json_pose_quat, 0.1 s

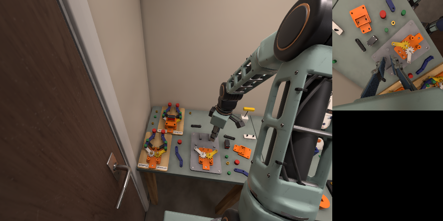R 474 -22 884, -1 0 -100, -90 44 1, 20. Base. Camera -1 147 1537, 68 10 -73, 14 -99 0
{"arm": {"position": [0.474, -0.022, 0.884], "rotation": [0.002, 0.527, -0.850, -0.002], "gripper": 0.020}, "base": [0.000, 0.000, 0.000]}

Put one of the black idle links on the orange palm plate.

{"arm": {"position": [0.499, -0.053, 0.883], "rotation": [0.000, 0.567, -0.824, -0.001]}}
